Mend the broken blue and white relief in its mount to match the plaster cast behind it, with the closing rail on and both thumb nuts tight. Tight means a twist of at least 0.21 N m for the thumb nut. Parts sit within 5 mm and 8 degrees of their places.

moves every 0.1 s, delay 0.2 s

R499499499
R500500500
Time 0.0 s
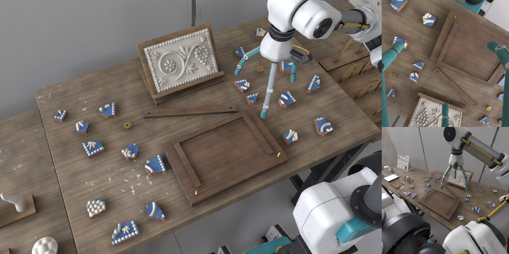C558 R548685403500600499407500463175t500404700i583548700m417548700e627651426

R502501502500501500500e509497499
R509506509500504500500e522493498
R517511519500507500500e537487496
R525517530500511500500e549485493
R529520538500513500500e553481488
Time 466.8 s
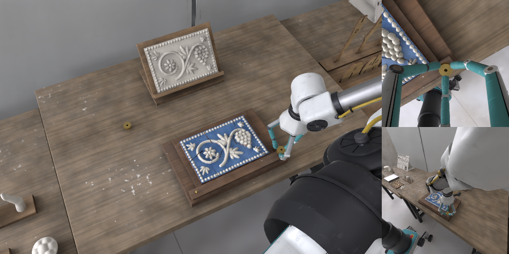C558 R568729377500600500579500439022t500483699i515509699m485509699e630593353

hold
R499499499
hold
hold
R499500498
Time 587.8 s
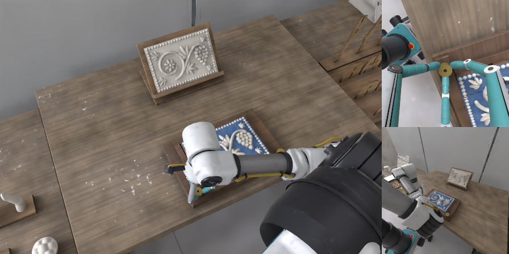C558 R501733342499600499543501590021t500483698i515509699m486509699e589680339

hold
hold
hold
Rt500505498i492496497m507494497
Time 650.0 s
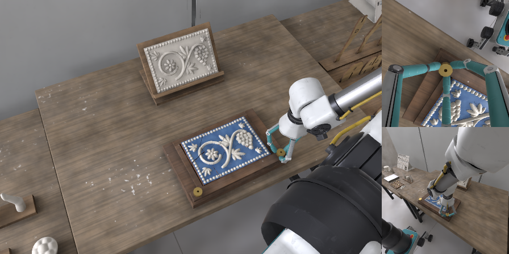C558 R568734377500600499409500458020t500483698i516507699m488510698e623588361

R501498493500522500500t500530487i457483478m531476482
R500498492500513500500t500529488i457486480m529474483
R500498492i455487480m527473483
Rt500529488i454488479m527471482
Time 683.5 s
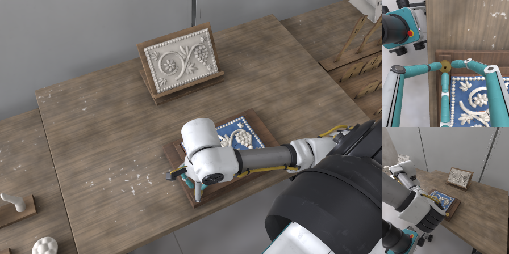C558 R500728342499600500503500600019t500484700i517509700m488507699e590669343

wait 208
Rt500499500m499501500
Rt500494500i505503500m494504500
Rt500488500i510506500m489506500
Rt500487500i512507500m488507500
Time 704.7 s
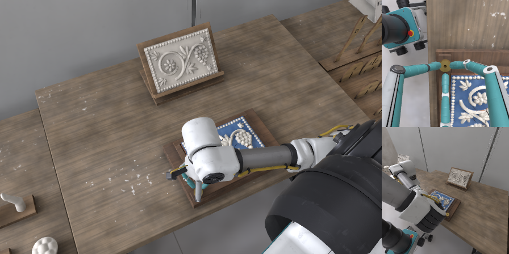C558 R500727342499600500503500600020t500483700i514508699m486508700e591668343

hold
hold
hold
hold
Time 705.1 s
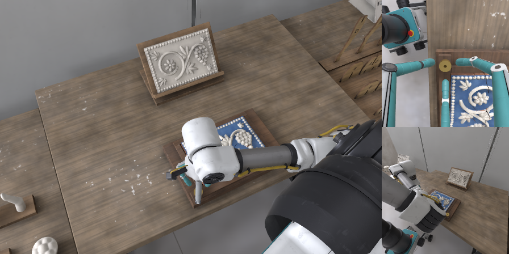C558 R501727342499600500503500600049t500469700i527515699m474515700e591668343

R500502499500499500500i499499500m501499500
R500505498500497500500t500502500i498499500m502499500
R500508498500496500500t500506499i493496499m508495498
R500509498500495500500t500503500i499499500m502499500
R500510499500496500500t500505499i494497499m506496499
R501510499500497500500t500501501i500500501m499500501
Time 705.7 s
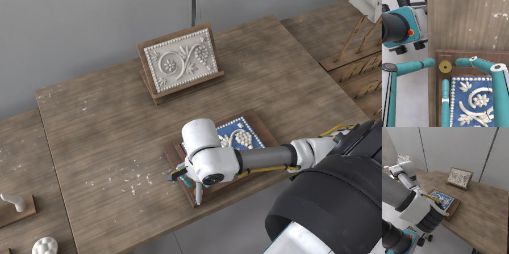C558 R501729342499600500500500600044t500471700i525514699m476514699e591668343

R501509499t500504499i495497499m505497499
R500507499500499500500t500501500i500500501m499501500
R500504499
R500502499m498501501
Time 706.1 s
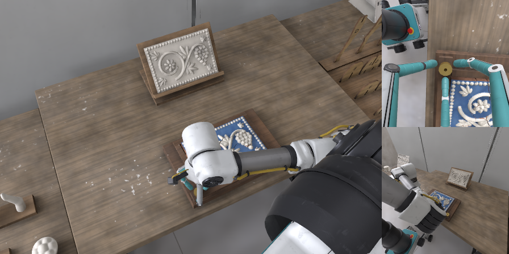C558 R501733342499600500496500600036t500475700i521512699m479512699e591668343

hold
R500500499
hold
hold
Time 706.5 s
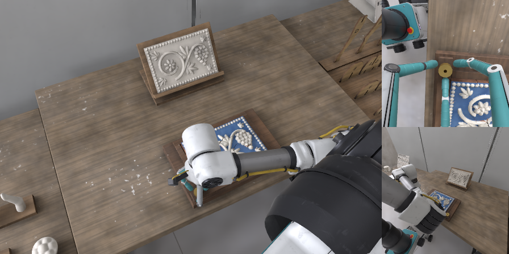C558 R501734342499600500496500600036t500476699i521512700m479512700e591668342

Rt500504501i495497500m505497500
hold
Rt500505500i495497500m505497500
Rt500505498i495497498m505497498
Rt500517494i481489492m519489492
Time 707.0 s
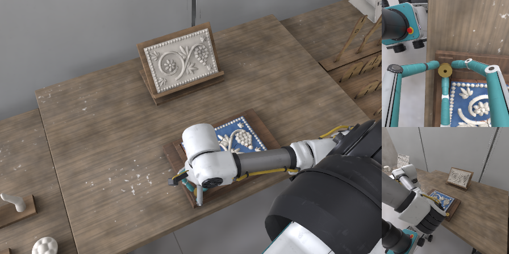C558 R501734342499600500496500600027t500480700i517510700m483510700e591668342

Rt500527490i468481485m532482485
Rt500534486i459477478m540477479
Rt500534485i457475476m541477477
R499498499t500533486i458476477m539478479
Rt500531487i460477479m538479480
Ri459477478
hold
R499498499500505500500
R498498499500515500500
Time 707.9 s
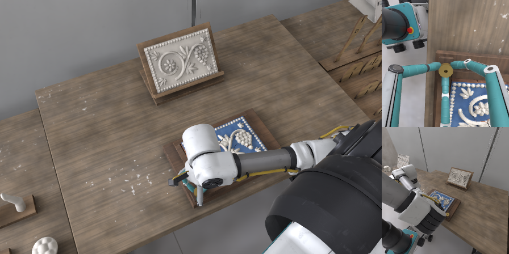C558 R501734342500600500496500600020t500484698i515508699m487508698e592668342

R498498500500523500500e500506490
R497498500501526500500
R497498500501523500500i457480477m536476479
R498499500501518500500i458482478m537475479
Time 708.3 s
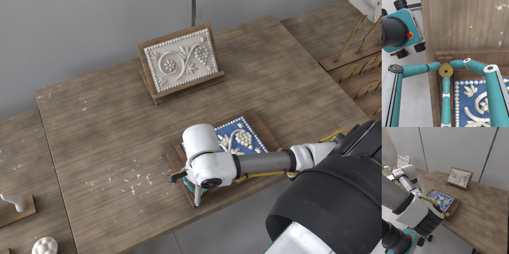C558 R501734342500600499513501599020t500484698i516506699m488510698e591670340

R499499500500512500500t500529488i460485480m535474480
Rt500528489i460487481m534472480
hold
Ri459490481m532471481
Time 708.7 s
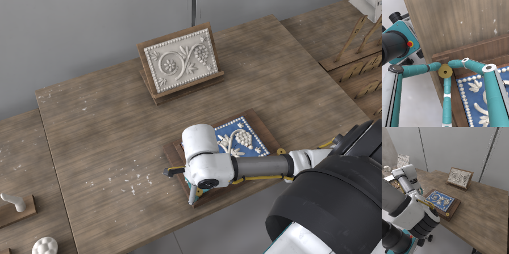C558 R501734342500600500533500595019t500484698i515504698m488512699e590672336

hold
Rt500527490i459492482m531470481
hold
Ri459493482m530469481
Ri459494482
Rt500526490m529468481
Ri459495482
hold
Rt500527489i457495481m531467480
Rt501528489m531466479
hold
Ri456496480m532465478
hold
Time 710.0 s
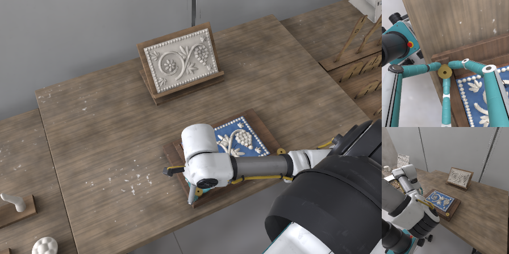C558 R500734342500600500533500594019t500484698i513505698m486511699e590673336

Ri457497481m531464479
hold
hold
Ri457498481m531464478
hold
hold
Ri456499481m532462478
hold
hold
hold
Rt501527490i456500481m532462477
hold
Rt501527490i457501482m531462478
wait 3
Ri459500482m531461477
hold
hold
Rt500514496i480496493m519484492
Rt500501500i500500501m501501500
Rt500499500i501501500m500501500
Rt500499500i500502500m498501500
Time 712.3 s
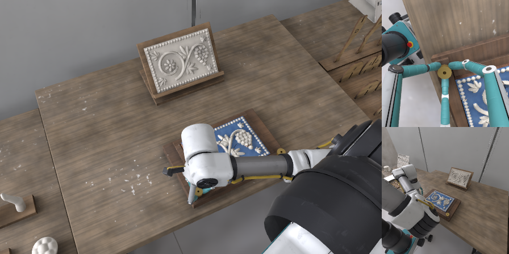C558 R500734342500600500532500595020t500484698i513506698m484509699e590673336

Rt500499499i500503499m498500500
R500499498t500498500i501503500m497501500
Rt500491500i509507500m493503500
Rt500488501i510507500m493503500
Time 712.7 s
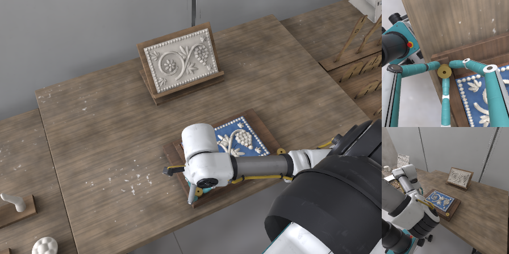C558 R500734342500600500533500594025t500481698i516507699m483511699e590673336

Rt500493501i508505500
hold
hold
Ri500500501
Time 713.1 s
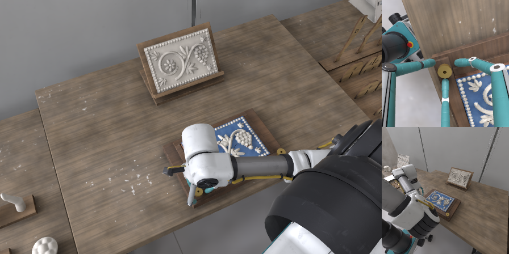C558 R500734342500600500534500594045t500470699i525514699m475514699e590673336

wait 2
R500494499
R500486499500499500500t500498500i501501500m498501500
R500472500500497500500
R500462501500494500500t500497500i502501500m498501500e498492516
R500463505500489500500t500494500i505503500m495503500e500483527
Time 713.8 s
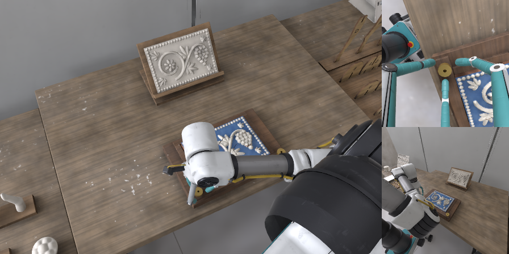C558 R500732342500600500533500594047t500470699i526515700m474515699e590673336

R501471510500484500500t500498500i502502500m498501500e504474536
R503480514500480500500t500494500i506504500m494504500
R503484516500478500500t500498500i502501500m498501500
R503486516500477500500t500492500i507504500m493504500
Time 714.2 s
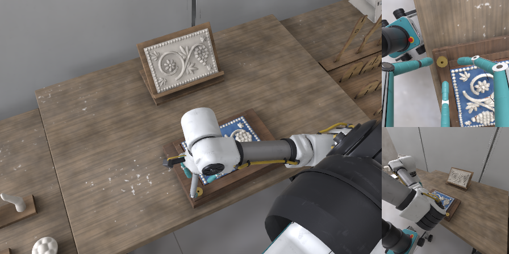C558 R500720345499600500519500598056t500466699i530517700m470517699e589668344

R502486516500477500500t500498500i502501500m498501500
R502487517500477500500t500493500i506503500m494504500
R503487517500477500500t500498500i502501500m498501500
R504487517500477500500t500493500i507504500m493504500
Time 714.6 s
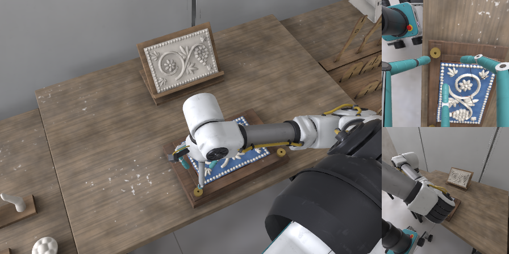C558 R501716351499600500492500600068t500460699i535520700m465520699e591661352

R504487516500477500500t500498500i502501500m498501500
R503486516500477500500t500493500i506504500m494504500
R503486516500477500500t500498500i502501500m498501500
R504486516500477500500t500493500i507504500m493504500
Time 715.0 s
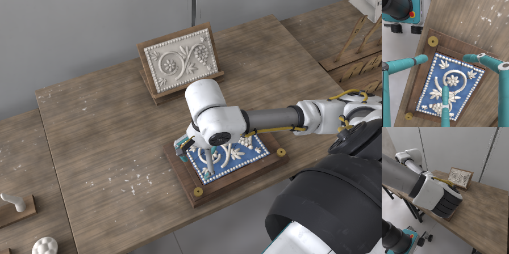C558 R502712357499600500465500594079t500454699i540523700m460523699e592654358

R507487515500477500500t500498500i502501500m498501500
R510488515500477500500t500493500i506504500m494503500
R514488514500477500500t500498500i502501500m498501500
R516489514500477500500t500493500i507504500m493504500
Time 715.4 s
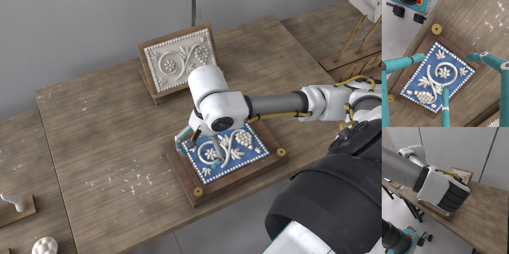C558 R504707363499600500441500580091t500448699i545526700m455526699e594647363

R517489514500477500500t500498500i502501500m498501500
R517489515500477500500t500493500i506504500m494504500
R517489514500478500500t500497500i502501500m498501500
R517489514500478500500t500492500i507504500m493504500
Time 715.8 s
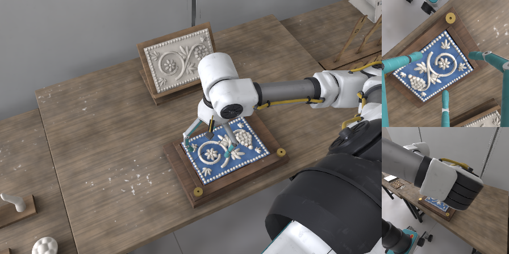C558 R510704368499600499421500561103t500442700i550529700m450529700e600639365

R518489513500477500500t500498500i502501500m497501500
R518488513500477500500t500493500i506504500m493504500
R517489513500477500500t500497500i503501500m497502500
R516489513501478500500t500492500i507504500m493504500
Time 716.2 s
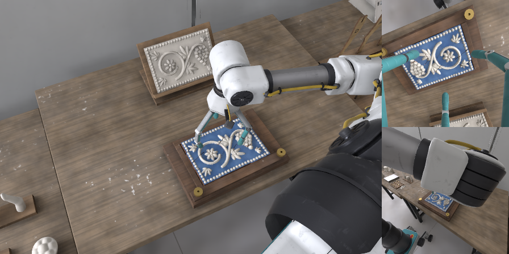C558 R516701374499600499407500537115t500436700i555532700m444532700e606629367

R516490512501479500500t500497500i503501500m498501500
R512492509500484500500t500493500i507504500m494504500
R508494505500489500500t500490500i509506500m491505500
Rt500485500i513508500m486508500
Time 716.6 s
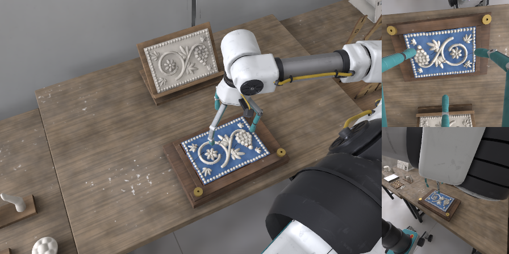C558 R521697379499600500401499512129t500429700i561535700m439535700e612618367

R501498500t500483500i515508500m485508500
Rt500487500i512506500m488507500
Ri506504500
hold
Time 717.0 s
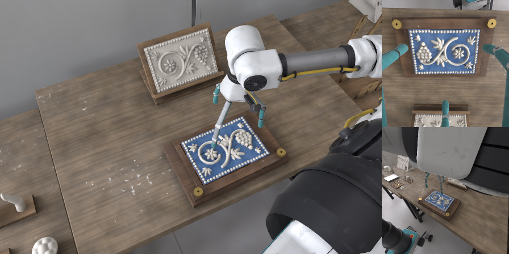C558 R523696380499600500400499505168t500410700i578545700m422545700e614615367

Rt500502500i498499500m502499500
R501500498500501499500t500505501i494496502m507496502
R503502497500504499500t500517504i479488506m522488506
R509507494500509500500t500503499i499499499m502499499
R514512492500515500500t500502498i499500497m500500497
R518516490500519500500t500503497i502501495m498501495
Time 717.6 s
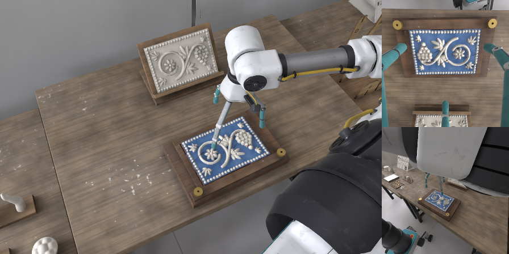C558 R523697380500600500400500506159t500413701i574543703m426543702e614615367

R519517489500521500500t500511499i494497498m506496498
R519518489500521500500t500512500i491495500m510494500
R519518489500522500500t500513500i490494500m511493500
R519519489500522500500t500513500i490494500m511494500
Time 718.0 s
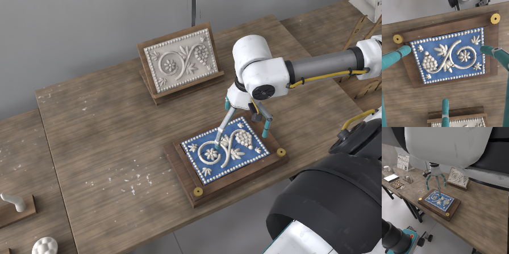C558 R529702377500600499403500526147t500421699i569540699m431540699e617609365

R519519489500522500500t500512500i490494500m511494500
R519519489500521500500t500513500i490494500m511494500
R519518488500521500500t500513500i490494500m511494500
R520518488500521500500t500512500i490494500m511494500
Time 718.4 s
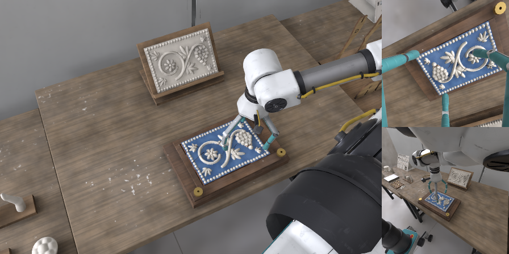C558 R536709374500600499414500550116t500438699i557533699m444532699e620602364

R520518488500521500500t500512500i490494500m511494500
R520520489500520500500t500512500i490494500m510494500
R517521490500519500500t500512500i490494500m510494500
R515523491500516500500t500512500i490494500m510494500
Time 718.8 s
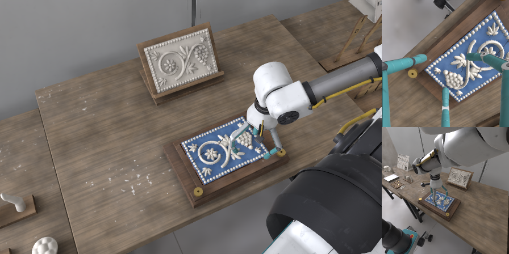C558 R543716371500600499429501571085t500454699i544526700m458525699e621596363

R512525493501513500500t500512500i490494500m510494500
R510525493501511500500t500512500i490494500m510494500
R509524493501509500500t500510500i489494500m510494500
R507517494500507500500t500505500i489494500m509495500
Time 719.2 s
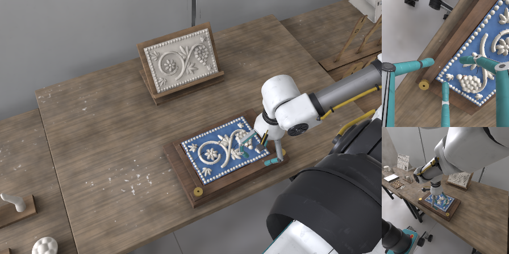C558 R548724369500600499445501584055t500470699i532518700m471517699e622596363

R505511496t500503500i495498500m504498500
R502505498500502500500i495497500m503498500
Rt500508498i492495497m508495497
Rt500501500i498499500m501499500
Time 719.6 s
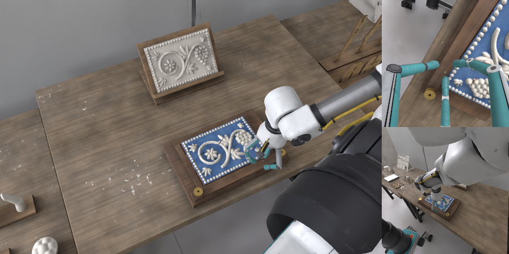C558 R551731367500600499453500588031t500479699i520511700m481511699e622600362

Rt500499501
hold
hold
R500501498
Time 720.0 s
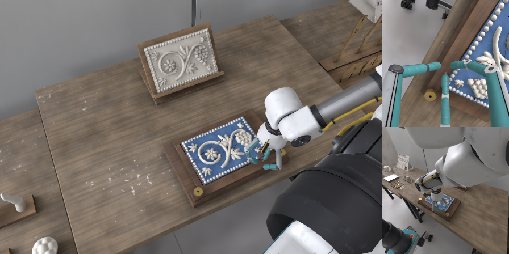C558 R551732367500600499454500589024t500482699i516510699m484509699e622601362

R500504498
R500506498
R499506499
R499505500
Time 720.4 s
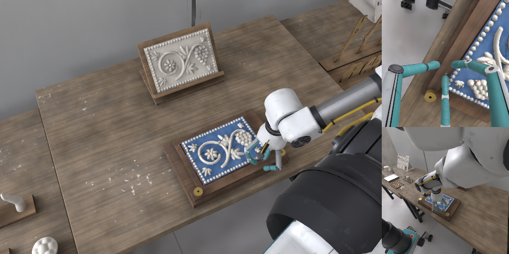C558 R551733367500600499453500589027t500480700i517510699m483510699e622601362

R499504500
R499502500
R499500501
R499499501
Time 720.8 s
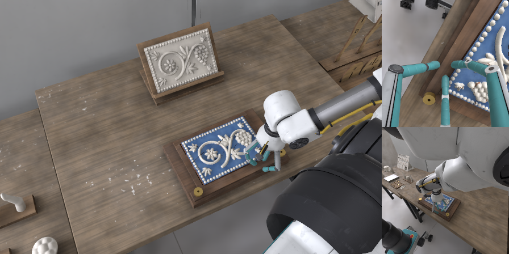C558 R551735367500600499453500588026t500480700i517510699m483510699e622604362

R498499502
R498499502
R498499502
R498499501
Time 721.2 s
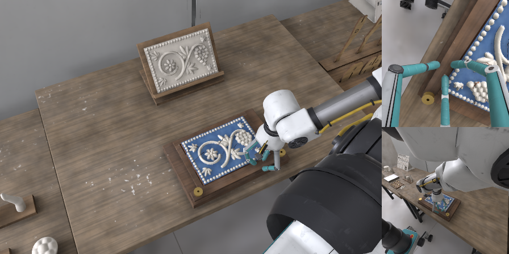C558 R551735368500600499453500589026t500480700i517509699m483509699e622604362

R498500501
Ri501502501m500502501
R498500501
Ri501503501
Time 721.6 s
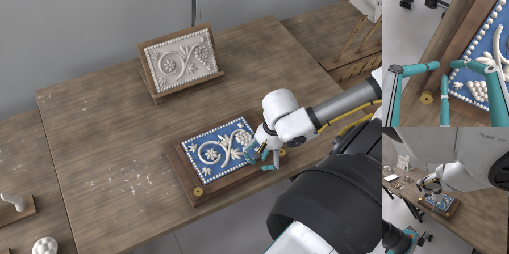C558 R550735369500600499453500588025t500480700i517508699m482508699e622605362

Ri501504501m501504501
Ri502505501
Rm501505501
hold
Ri502506501m500506500
hold
Ri502507501
Rm500506501
R499500500m500506501
R500499498m500506501
R501499496m500506501
R501497495i502506501
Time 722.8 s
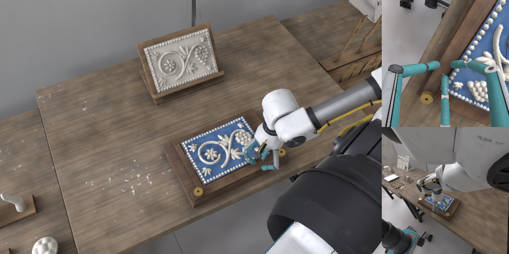C558 R550735368500600499453501589026t500480700i517509699m483509699e622605362

R501494496i502505501
R500487497i502503501
R499481497t500497500i503501501m497500500
R499481498500499501500i501497500m497497500
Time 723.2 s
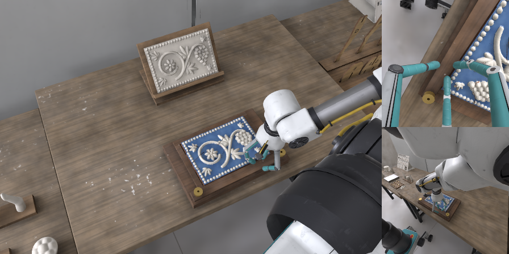C558 R551733368500600500453500588031t500480700i518515700m483515700e622604362

R499483499500497500500i500496499
R499481501500494500500t500494500i504500499m495500500
R498475503500490500500t500498499i501499499m499500499
R496471506500487500500t500494500i506503500m495503500
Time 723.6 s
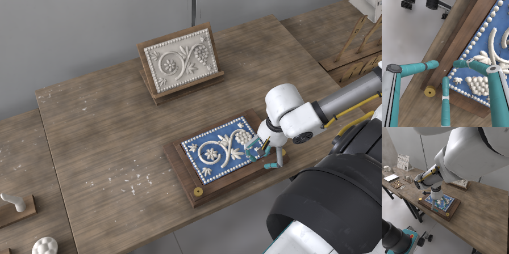C558 R551728367500600500452500588033t500477700i520512700m480512700e622597363

R493470508500484500500t500499500i501500500m498501500
R490472511500482500500t500493500i506503500m494503500
R488475513500480500500t500498500i502501500m498501500
R486476514500479500500t500493500i506504500m494503500
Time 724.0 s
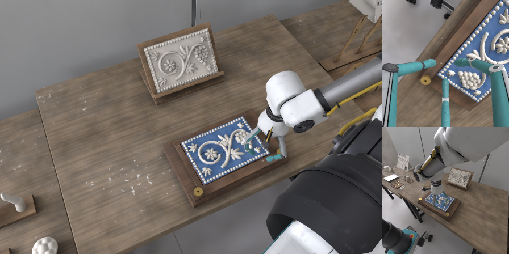C558 R549718370499600500438500579043t500472700i524514700m476514700e621589363

R485477514500479500500t500498500i502501500m498501500
R485476514500479500500t500493500i506504500m494504500
R485476514500479500500t500498500i502501500m498501500
R485476515500479500500t500494500i506503500m494504500
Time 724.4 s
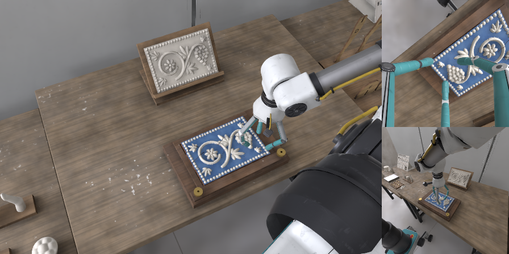C558 R544710375499600500421500561054t500466700i529517700m471517700e621587363

R486476514500479500500t500498500i502501500m498501500
R486476514500479500500t500493500i506504500m494504500
R487476513500480500500t500498500i502501500m498501500
R489482510500485499500t500493500i506504500m494503500
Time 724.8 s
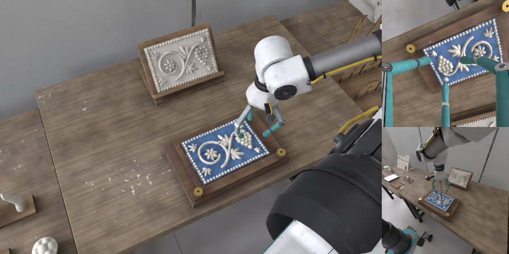C558 R540702380499600499408500539065t500461700i534519700m466520700e621588364

R492487506500490499500t500490500i509505500m491505500
R496494502500495500500t500485500i513508500m486508500
Rt500484500i515509500m485509500
R499498499501499500500t500483500i515509500m485509500
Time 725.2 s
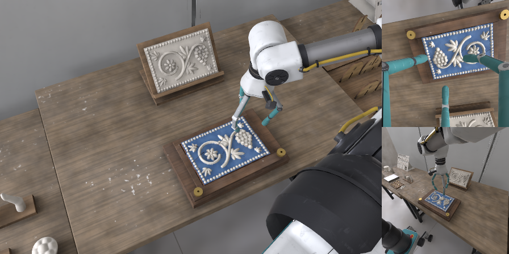C558 R536697384500600499403500523085t500450700i542524700m458524700e620592364

Rt500483500i515509500m485509500
Rt500483500i515508500m485509500
Rt500483500i515508500m485509500
Rt500483499i515508499m485508499
